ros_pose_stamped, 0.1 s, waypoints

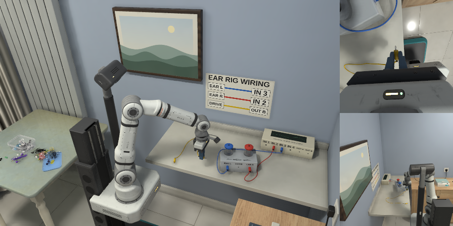R 413 242 103, 0 0 -100, -4 -100 0, 11. Base. Camera 794 -901 1144, -37 76 -53, 91 40 -6
pose: {position: {x: 0.4134, y: 0.2420, z: 0.1029}, orientation: {x: 1.000, y: -0.022, z: -0.002, w: 0.002}}
gripper: {position: 0.0106}
base: {forward: 0.0000, left: 0.0000, turn_left: 0.000}

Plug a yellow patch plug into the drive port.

pose: {position: {x: 0.4425, y: 0.2309, z: 0.1053}, orientation: {x: 0.992, y: 0.126, z: -0.001, w: -0.001}}
gripper: {position: 0.0000}
base: {forward: 0.0001, left: 0.0000, turn_left: 0.000}
